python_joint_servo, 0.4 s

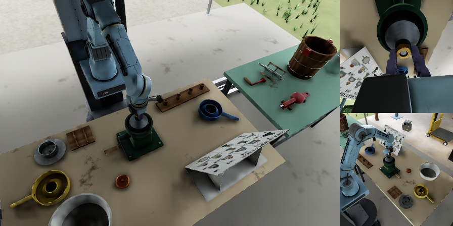R joints 5 27 9 102 -21 59 74, 554 11 242, 0 0 -100, -99 -10 0, 28. Torso joints 455. Base. Camera 1032 -191 973, -48 36 -80, 50 86 9
arm.servo_j([0.093, 0.479, 0.158, 1.784, -0.372, 1.034, 1.297])
arm.gripper.move(0.028)
torso.move(0.455)
base.move(0.000, 0.000, 0.000)

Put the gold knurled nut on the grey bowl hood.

arm.servo_j([-0.049, 0.470, -0.067, 1.804, -0.233, 1.017, 2.044])
arm.gripper.move(0.015)
